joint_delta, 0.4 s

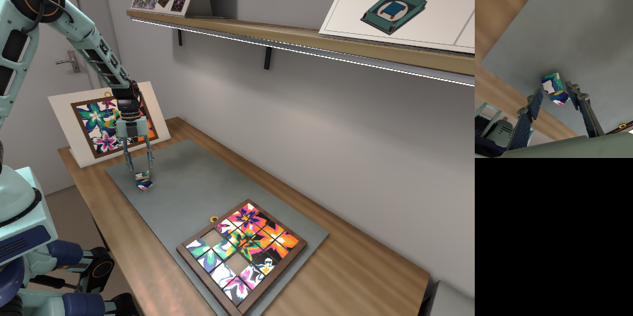R joints 5 30 30 119 -32 48 -17, 398 93 69, -8 -19 -98, 90 -44 1, 58. Torso joints 330. Base. Camera 163 -657 598, 59 58 -56, 72 -69 6

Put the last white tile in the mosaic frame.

R493511504497492497488500 B500500500
